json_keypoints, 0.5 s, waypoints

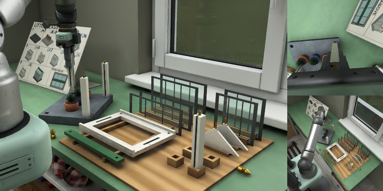R 518 484 933, 0 0 -100, 83 56 0, 19. Camera -117 -582 1209, 66 68 -32, 72 -69 0
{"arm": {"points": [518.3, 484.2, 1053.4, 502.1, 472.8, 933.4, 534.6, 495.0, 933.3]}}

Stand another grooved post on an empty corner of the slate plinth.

{"arm": {"points": [517.9, 483.3, 1049.2, 509.8, 477.7, 929.1, 526.5, 489.0, 929.2]}}
